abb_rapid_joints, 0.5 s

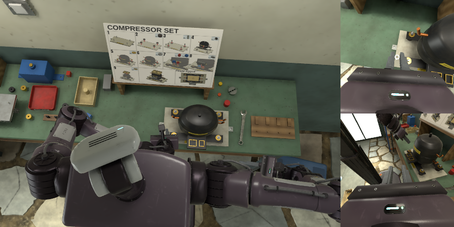R joints 21 110 -97 107 6 67 -157, 174 -368 190, 19 90 -40, 98 -21 0, 24. L joints 47 11 -114 106 20 -97 -82, 325 -60 96, 65 6 -76, 9 -100 -1, 14. Torso joints 881. Base. Camera -10 -103 1339, 32 2 -95, 5 -100 0
T_ROB_R: MoveAbsJ [21.5,110.4,-97.2,107.3,6.1,66.7,-157.4], vmax, fine, tool0;
T_ROB_R: g_MoveTo 24.0;
T_ROB_L: MoveAbsJ [46.6,11.1,-114.2,106.2,19.7,-97.2,-82.1], vmax, fine, tool0;
T_ROB_L: g_MoveTo 13.6;
Set_torso [881.4];
Set_base [0.0,0.0,0.0];

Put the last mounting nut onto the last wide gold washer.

T_ROB_R: MoveAbsJ [21.4,110.4,-97.2,107.4,6.0,66.6,-157.4], vmax, fine, tool0;
T_ROB_L: MoveAbsJ [42.9,4.3,-111.0,97.2,17.6,-95.0,-83.3], vmax, fine, tool0;
T_ROB_L: g_MoveTo 10.9;
Set_base [0.0,-0.2,0.0];
